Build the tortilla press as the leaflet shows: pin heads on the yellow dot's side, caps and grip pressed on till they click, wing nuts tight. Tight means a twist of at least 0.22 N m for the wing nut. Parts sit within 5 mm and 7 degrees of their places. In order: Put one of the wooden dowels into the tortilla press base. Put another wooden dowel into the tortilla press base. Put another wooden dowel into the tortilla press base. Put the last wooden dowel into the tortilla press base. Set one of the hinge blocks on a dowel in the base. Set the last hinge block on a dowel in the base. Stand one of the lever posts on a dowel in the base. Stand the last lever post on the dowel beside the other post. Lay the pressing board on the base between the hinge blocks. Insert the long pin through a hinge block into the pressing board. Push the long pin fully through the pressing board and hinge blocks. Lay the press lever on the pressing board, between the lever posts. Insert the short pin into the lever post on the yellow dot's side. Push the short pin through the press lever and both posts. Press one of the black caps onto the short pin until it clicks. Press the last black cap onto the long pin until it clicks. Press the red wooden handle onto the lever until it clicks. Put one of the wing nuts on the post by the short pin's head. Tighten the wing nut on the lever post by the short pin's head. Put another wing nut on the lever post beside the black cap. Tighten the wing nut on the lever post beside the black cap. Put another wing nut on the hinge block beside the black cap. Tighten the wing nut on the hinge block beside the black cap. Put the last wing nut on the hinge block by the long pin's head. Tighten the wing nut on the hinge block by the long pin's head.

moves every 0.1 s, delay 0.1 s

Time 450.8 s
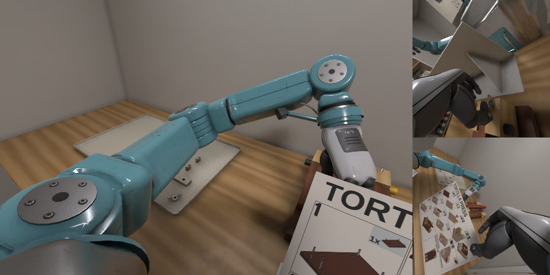C532 R591506223500600500499500600017t515524624i515569625m507544574e593512154 L556568308513598484503516599013t517472606i518433608m506456574e491553350 E560531

L480492513461497491500
L469490517460495500500
L457489520461493510500e451529496
L452489521467493516500e449525493
L453491520474494519500e453519490
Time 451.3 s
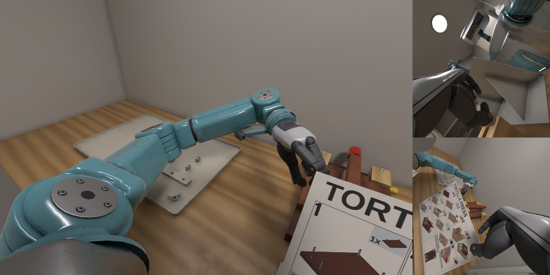C532 R591506223500600500499500600017t515524624i515569625m507544574e593512154 L543561313526566429500573568014t517473606i518433608m506456574e468567351 E560531

L456492518480495520500e460520486
L454494518483495523500e461524482
L450495520484494527500e458522478
L446496521486493531500e456516476
L444498521488491535500e458514473
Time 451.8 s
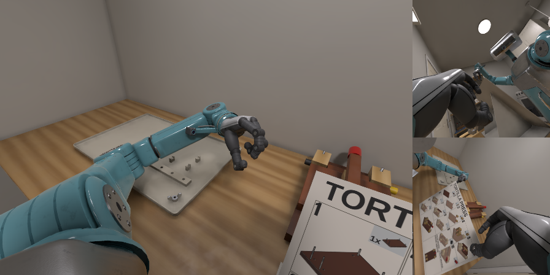C532 R591506223500600500499500600017t515524624i515569625m507544574e592512154 L518556322516543411462586535014t517473606i518433608m506456574e444578343 E560531

L445503522490489537500e465515472
L448508522493487539500e466507474
L451512521495485540500
L456515520497483539500
L460519520500480538500e467482481
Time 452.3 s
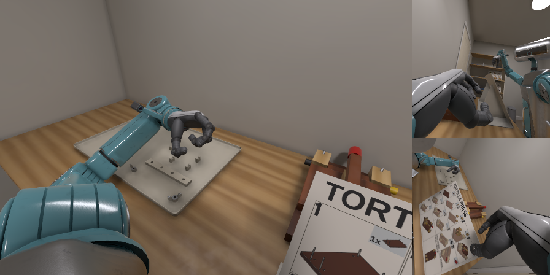C532 R591506223500600500499500600017t515524624i515569625m507544574e593512154 L491558333512537408412547508014t517473606i518433608m506456574e425582330 E560531

L461525521504477536500e470484480
L460530522508475532500e474488478
L460535525513474527500e473488473
L459536528518473523500e474489470
L460533528522472522500
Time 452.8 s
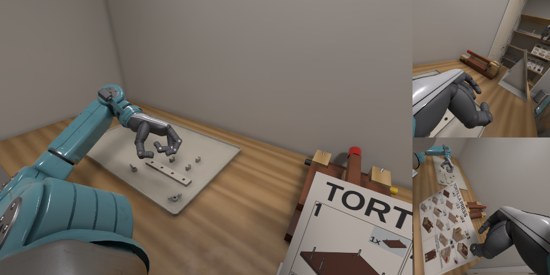C532 R591506223500600500499500600017t515524624i515569625m507544574e593512154 L470573345524555420406493467014t517473606i518433608m506456574e409575318 E560531

L462529527523472523500
L465524525522472523500
L468520523522471522500e490505468
L472516519523471522500e493508468
L478513515522472522500e495507471
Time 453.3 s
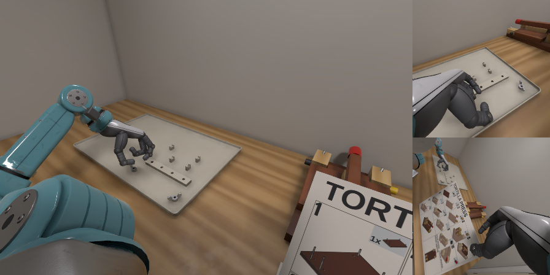C532 R590506223500600500499500600017t515524624i515569625m507544574e593512154 L451588360525589461441482421014t517473606i518433608m506456574e401574301 E560531

L486510509519475519500
L493509505516480516500
L497511502511486512500
L499511501507491507500
L499508500504496503500
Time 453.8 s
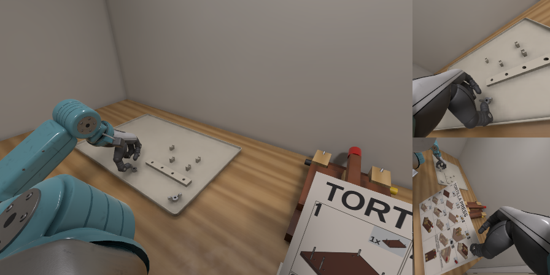C532 R591506223500600500499500600017t515524624i515569625m507544574e593512154 L443594366503600497481497402014t517473606i518433608m506456574e399577290 E560531

hold
L500500500500500500500
hold
hold
L500501503
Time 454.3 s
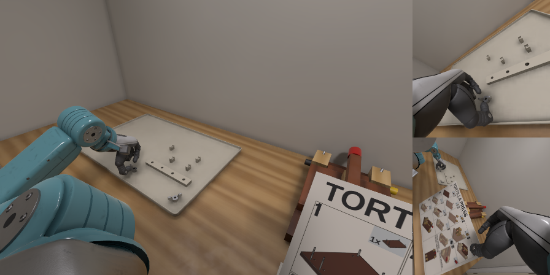C532 R591506223500600500499500600017t515524624i515569625m507544574e593512154 L443596366500600500485500401014t517473606i518433608m506456574e400578289 E560531

L500503506
L500506506
L500509503
L500510500
L500510500
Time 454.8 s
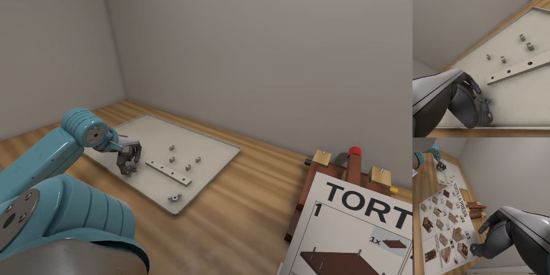C532 R591506223500600500499500600017t515524624i515569625m507544574e593512154 L443598368500600500485500401014t517473606i518433608m506456574e400578290 E560531

L500509500
L500506500t500499500i500501500
L500503500t500495500i500505500
hold
Li500505500
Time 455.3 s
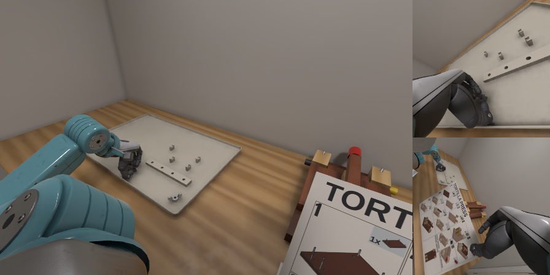C532 R591506223500600500499500600017t515524624i515569625m507544574e593512154 L443602369500600500485500401012t517472606i518434608m506456574e401580288 E560531

Li500505500
Lt500503500i501505500
Lt500504500i501505500
Li500503500
Lt500497499i500501499
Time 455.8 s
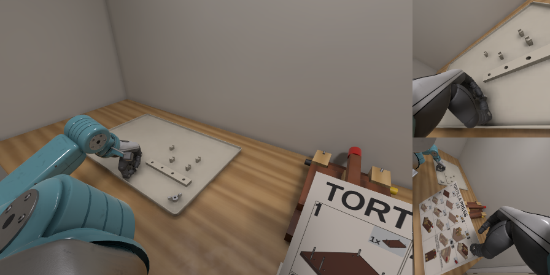C532 R591506223500600500499500600017t515524624i515569625m507544574e593512154 L443602369500600500485500401007t517471606i519442608m506456574e401580288 E560531

Lt500494499i500502498m500500497
hold
Lt501496499i501504499m500500497
Lm500500497
Lm500500497
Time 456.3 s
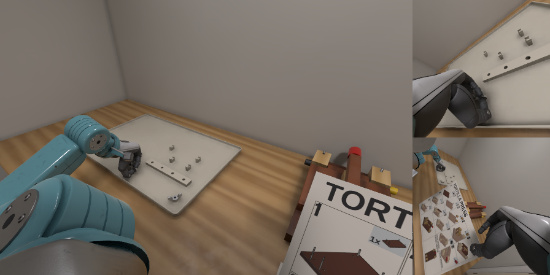C532 R591506223500600500499500600017t515524624i515569625m507544574e593512154 L443602368500600500485500401004t518468606i518442607m507456571e401580288 E560531

Lm500500497
hold
Lt499498498m500500497
L500499500
L500496500m500500497
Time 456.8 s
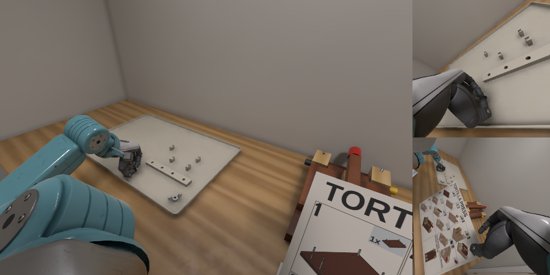C532 R591506223500600500499500600017t515524624i515569625m507544574e593512154 L443602368500600500485500401003t519467606i519442608m507456566e401580288 E560531

L500493501
L500492500
L500491500i500505497m500499499
L500491500
L500492500
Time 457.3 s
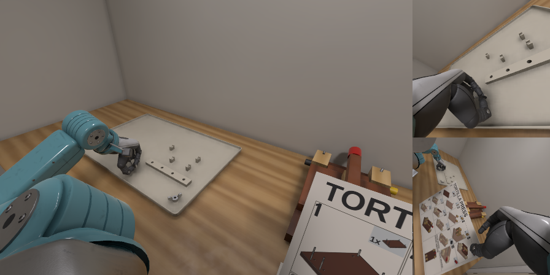C532 R591506223500600500499500600017t515524624i515569625m507544574e593512154 L443599368500600500485500401003t518467606i518442608m507456563e400579289 E560531

L500494500
L500496500
hold
hold
hold
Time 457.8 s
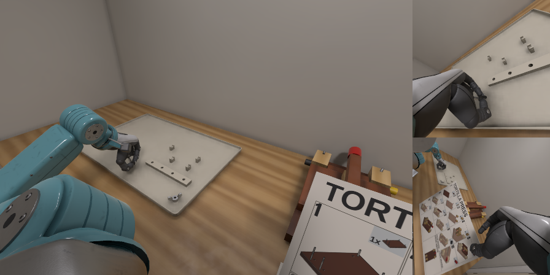C532 R591506223500600500499500600017t515524624i515569625m507544574e593512154 L443596368500600500485500401004t518467606i518442608m507455563e400577291 E560531

R500498500 L500498500
R499493499e502498506 L500493500e500497502
R498487499e503495508 L500488500e500493503
R498482499e501489508 L499483500e499488503
R499477499500500499500e498483507 L499478499e498484504
R499473500e497479509 L500473500e498483506
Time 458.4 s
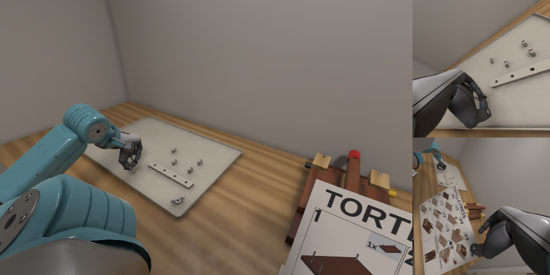C532 R592506224500600500499500600017t515524624i515569625m507544574e595514158 L445596370500600500485500401004t518467606i518442608m507455563e402579293 E560531

R500471500e496477509 L500471500e499482507
R500473500e496478507 L500473500e498481506
R500475500e496478505 L500475500e498481505
R500477500e496479504 L500476500e499481504
R500478500e496479503 L500477500e499482503
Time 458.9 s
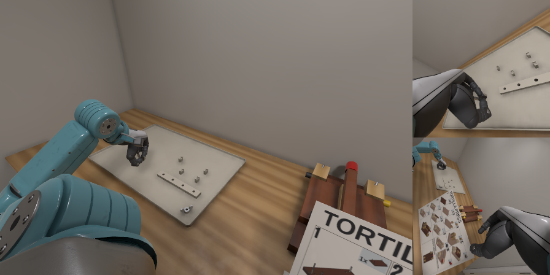C532 R597504227501600500499500600017t515524624i515569625m507544574e598515164 L449594372500600500485500401004t518467606i518442608m507455563e406582299 E560531

R500476501e495478504 L500476500e499481504
R500477500e496479503 L501478500e499481503
R501478500e496479503 L500477500e500481503
R501478500e496479502 L500477500e500482503
R500477501e496479504 L500477500e500482503
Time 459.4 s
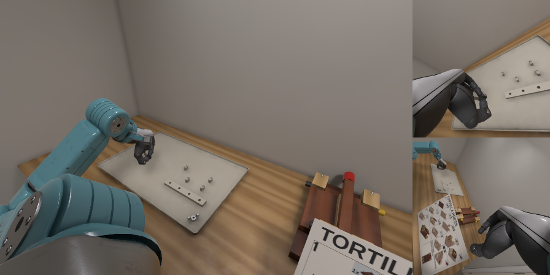C532 R601505229501600500499500600017t515524624i515569625m507544574e600517169 L454595375500600500485500401004t518467606i518442608m507455563e410585304 E560531

R500479501e497480503 L500479500t498499499i501505497e500482503
R501480501e497481503 L500479501e501483503
R501480500e497481503 L501479501e502483503
R501478500e497480505 L501478500e502483503
R501480500e497481505 L500479500e503484502
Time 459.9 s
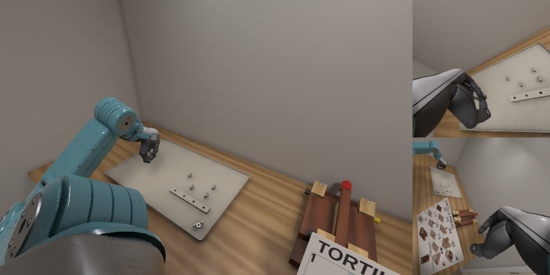C532 R605505232501600500499500600017t515524624i515569625m507544574e601518172 L457595377500600500485500401004t517467606i518442608m507455563e413587307 E560531

R501484501500500501500e499484503 L500483500e503486500
R501489501e500490503 L500489500e504491499
Re500496503 L501495500e505498500
Le504502501
hold
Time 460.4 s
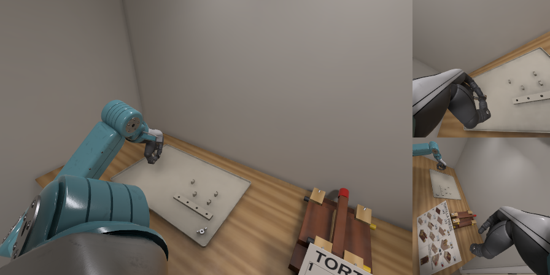C532 R607507233500600500499500600017t515524624i515569625m507544574e603521176 L459597378500600500485500401004t517468606i518442608m507455563e418591309 E560531

hold
hold
B501497498
B505487491
B510472481
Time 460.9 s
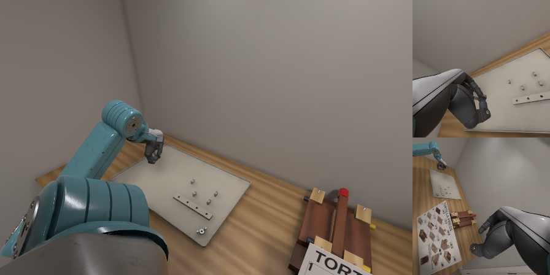C532 R607507233500600500499500600017t515524624i515569625m507544574e603521175 L460597378500600500485500401004t517468606i518442608m507455563e418591309 E560531

B515460471
B517454467
B516456469
B512465475
B507481486
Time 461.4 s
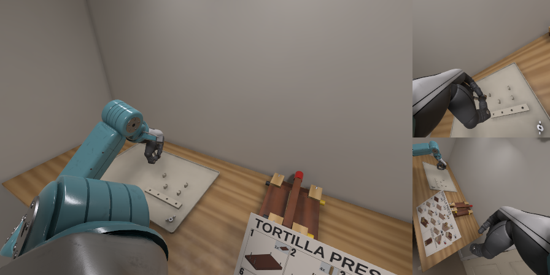C532 R607508233500600500499500600017t515524624i515569625m507544574e602521176 L459597378500600500485500401004t517468606i518442608m507455563e417591310 E560531

B505492493
B512491490
B523480480
B532470471
B536465468
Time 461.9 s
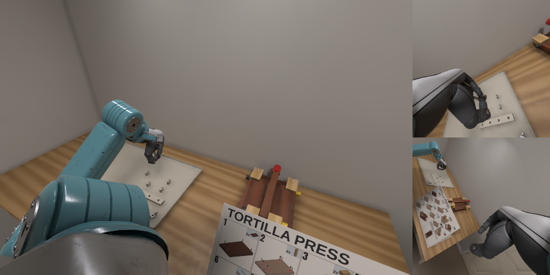C532 R607506233501600500499500600017t515524624i515569625m507544574e605520174 L460598378501600500485500401004t517468606i518442608m507455563e420591308 E560531

B534468470
B526476477
B514487488
hold
hold
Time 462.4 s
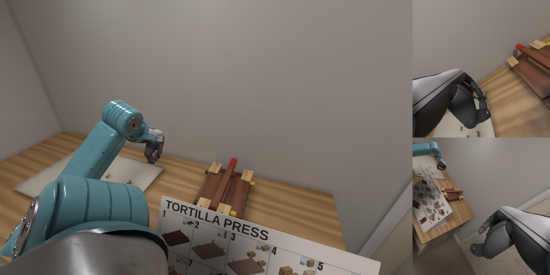C532 R607507233500600500499500600017t515524624i515569625m507544574e602521176 L459597378500600500485500401004t517468606i518442608m507455563e417591309 E560531

hold
hold
hold
Lt501498499
hold
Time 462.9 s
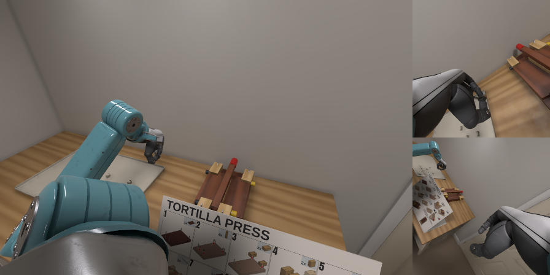C532 R607507233500600500499500600017t515524624i515569625m507544574e603520176 L459597378500600500485500401004t517468606i518442608m507455563e418591309 E560531

hold
L500500500
hold
L502500502500499501500
L508503510501496504500
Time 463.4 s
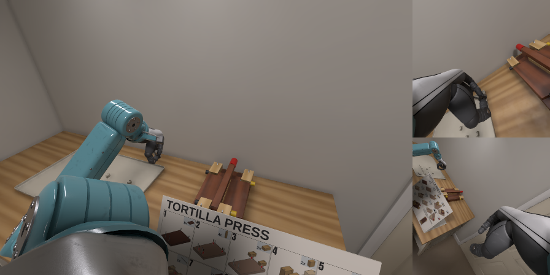C532 R607507233500600500499500600017t515524624i515569625m507544574e603520176 L459597378500600500485500401004t518467606i518442608m507455563e418591309 E560531

L517506518501493507500
L528510525500489510500
L536513527500487512500
L540514522500487513500e520464552
L541515516500488512500e521448553
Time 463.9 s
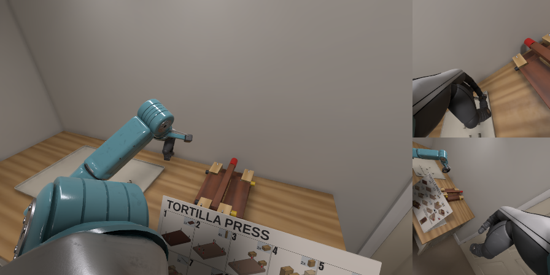C532 R607507233500600500499500600017t515524624i515569625m507544574e603520176 L470601388486599499500499400004t518467606i518442608m507455563e423584325 E560531

L539515511500489511500e524433551
L530512504500491508500e528433541
L522508499499493506500e529434530
L518508496498495505500e537427524
L516507496499494505500e548423517
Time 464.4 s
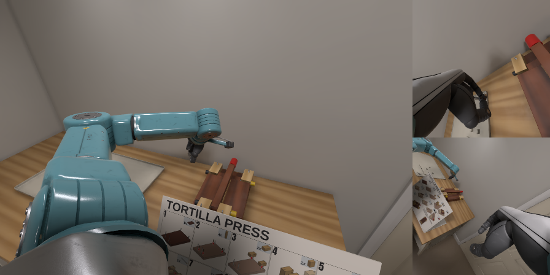C532 R607507233500600500499500600017t515524624i515569625m507544574e603520175 L486608392468595494518500402004t518467606i518442608m507455563e436552348 E560531

L517507496499493504500e554443511
L519506496499494504500e551465506
L523508490498493506500e556480504
L528512479496489510500
L526512476496489509500
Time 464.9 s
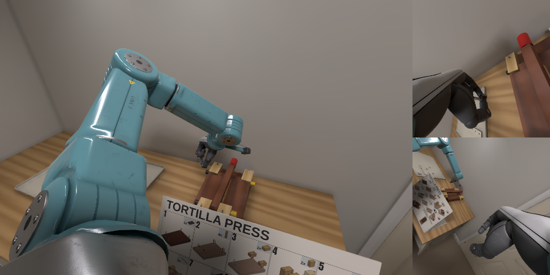C532 R607507233500600500499500600017t515524624i515569625m507544574e603521176 L495612389460591488529500404004t518467606i518442608m507455563e464526354 E560531

L515506485498494505500
L503501496t498499499
hold
hold
hold
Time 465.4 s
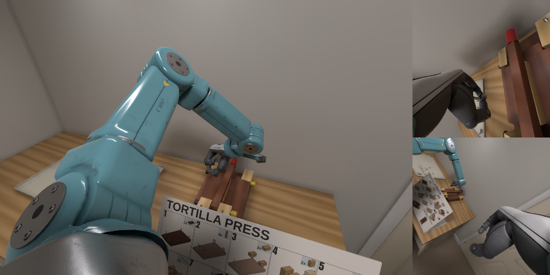C532 R607507233500600500499500600017t515524624i515569625m507544574e603520176 L502615382454587481539500408004t517467606i518442608m507455563e479526354 E560531

hold
hold
L498498501
L497496503500499499500
L494494506500498499500
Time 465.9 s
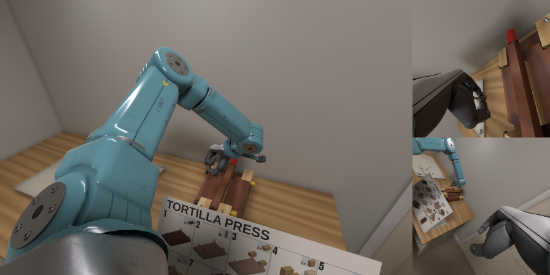C532 R607507233500600500499500600017t515524624i515569625m507544574e603520176 L501614383454587481539500408004t517467606i518442608m507455563e478526354 E560531

L491492508499497499500
L488489509499496499500e489494499
L486487511500495498500e487491498
L483486512500495498500e483492498
L480485512500494498500e480494498
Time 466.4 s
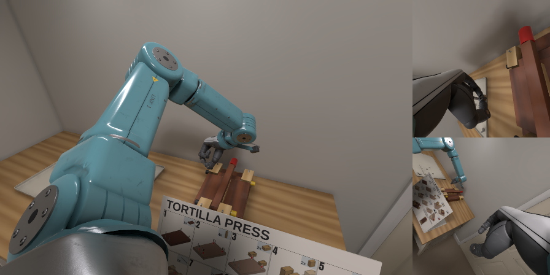C532 R607507233500600500499500600017t515524624i515569625m507544574e603520176 L496610387458588477544498410004t517467606i518442608m507455563e472523354 E560531

L477485512499492497500e478496498
L476486511499491497500e477496497
L474488509499491497500e475497496
L472490507500491496500e474499496
L472493505500490496500e472502495
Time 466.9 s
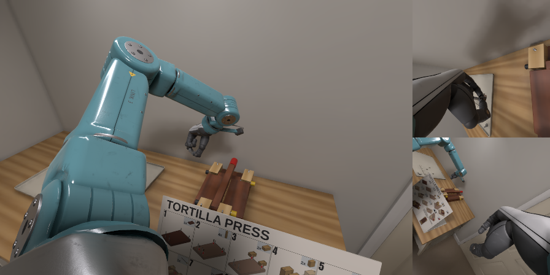C532 R607507233500600500499500600017t515524624i515569625m507544574e603520176 L485602392466590471556494417004t517467606i518442608m507455563e460521352 E560531

L474497502500490495500e472505495
L477502499500490495500e473511496
L481506497501491495500e474514496
L485509495501493496500t501498499e478517497
L491511493500494496500e480520497
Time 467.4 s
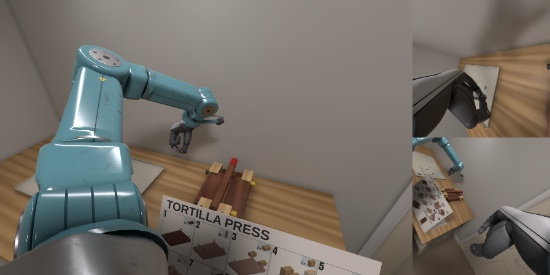C532 R607507233500600500499500600017t515524624i515569625m507544574e603520176 L473602393481592466569488429004t517467606i518442608m507455563e446525350 E560531

L497514492500495496500e483521497
L502515491501497495500e487520498
L507516490501498495500e489520498
L512516489501499495500e494521500
L518516488501500495500e497523501
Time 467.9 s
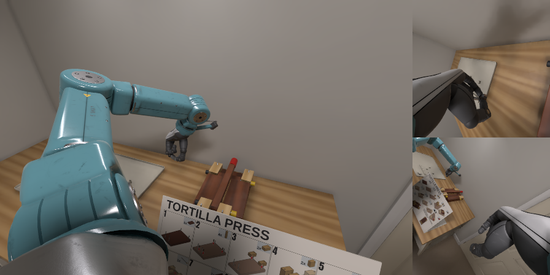C532 R607507233500600500499500600017t515524624i515569625m507544574e603520176 L472609388492594466573483434004t518467607i518442608m507455563e437535348 E560531

L523515488500502495500e501521502
L528513488500503494500e506519504
L531511488501504494500e508518504
L534507489501506494500e510518505
L535503489500507495500e514516506
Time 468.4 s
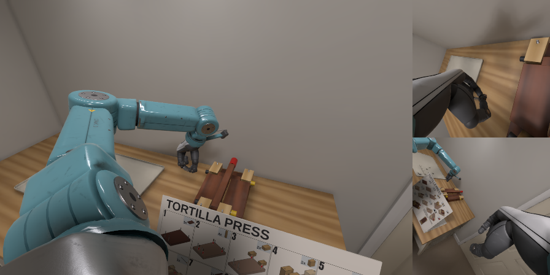C532 R607507233500600500499500600017t515524624i515569625m507544574e603520176 L485616382499595468569477431004t518467607i518442608m507455563e438546350 E560531

L537500490500507495500e517510507
L537498491500507495500e517507506
L536494492500508495500e518504506
L533493492500508495500e516502505
L531490493500508495500e517499505
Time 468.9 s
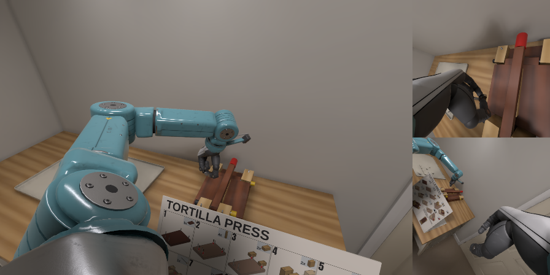C532 R607507233500600500499500600017t515524624i515569625m507544574e603520176 L504616377503595468557472423004t518467607i518442608m507455563e447552353 E560531

L529489494500507496500e517497505
L526488495500506497500e515497504
L523488496500506497500e513497503
L521488497499506497500e513495503
L518489497499505497500e512493503
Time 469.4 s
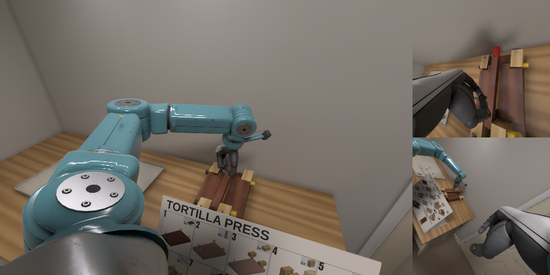C532 R607507233500600500499500600017t515524624i515569625m507544574e603521176 L519611374505594467544468416004t518467607i518442608m507455563e455551355 E560531

L515490497500504498500e509494502
L512491499500503498500e506496501
L509493499e506497501
L506495499499502499500e505496501
L503497499e501499500
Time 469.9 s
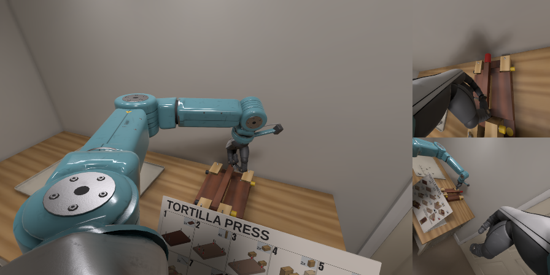C532 R607507233500600500499500600017t515524624i515569625m507544574e603521176 L526606373507594466538466414004t518467607i518442608m507455563e460548356 E560531

hold
L500500500
hold
Lt499498498i501505498
hold
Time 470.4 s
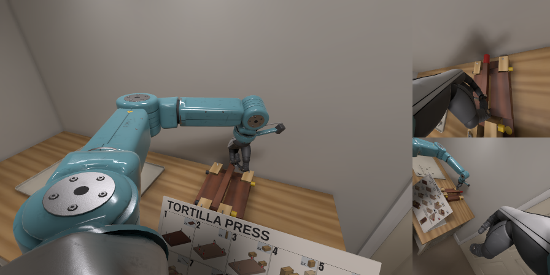C532 R607508233500600500499500600017t515524624i515569625m507544574e603521175 L527605373507594465536465413004t518467607i518442608m507455563e461548356 E560531

L498502505502500501500
L495506514505500502500
L492512526509500504500
L488517538512499506500
L486521546514499508500
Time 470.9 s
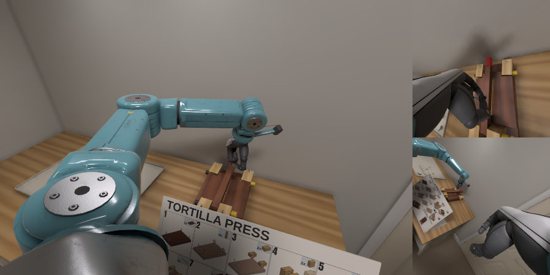C532 R607508233500600500499500600017t515524624i515569625m507544574e603521175 L525608379504596472537473411004t517467606i518442608m507455563e461549356 E560531

L484523553516500509500
L482526556516500508500e511507501
L481528558512500505500e513507501
L483529555507500503500
L485531547
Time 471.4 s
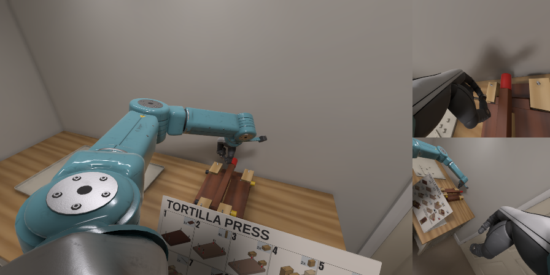C532 R607507233500600500499500600017t515524624i515569625m507544574e603520176 L516620407491599495540499408004t517467606i518442608m507455563e466552356 E560531

L489531534
L494529519
L498522507
L500512502
L500503500
